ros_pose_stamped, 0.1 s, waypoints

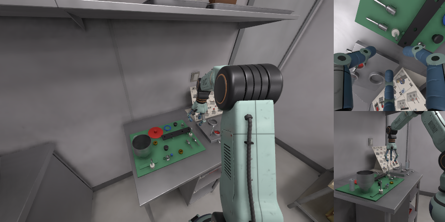R 434 -280 170, 0 -1 -100, 99 -14 0, 56, tips 0 -36 147, 31 18 147, -31 18 147. Base. Camera 48 167 665, 70 -39 -60, -49 -87 0
pose: {position: {x: 0.4339, y: -0.2804, z: 0.1703}, orientation: {x: 0.755, y: 0.656, z: -0.002, w: 0.003}}
gripper: {position: 0.0560}
thumb: {thumb_x: 0.0000, thumb_y: -0.0358, thumb_z: 0.1469}
index: {index_x: 0.0312, index_y: 0.0181, index_z: 0.1466}
middle: {middle_x: -0.0314, middle_y: 0.0179, middle_z: 0.1466}
base: {forward: 0.0000, left: 0.0000, turn_left: 0.000}

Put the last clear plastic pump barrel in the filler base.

pose: {position: {x: 0.4620, y: -0.2168, z: 0.1702}, orientation: {x: 0.796, y: 0.605, z: 0.001, w: -0.001}}
gripper: {position: 0.0564}
thumb: {thumb_x: 0.0000, thumb_y: -0.0359, thumb_z: 0.1460}
index: {index_x: 0.0315, index_y: 0.0176, index_z: 0.1465}
middle: {middle_x: -0.0318, middle_y: 0.0181, middle_z: 0.1466}
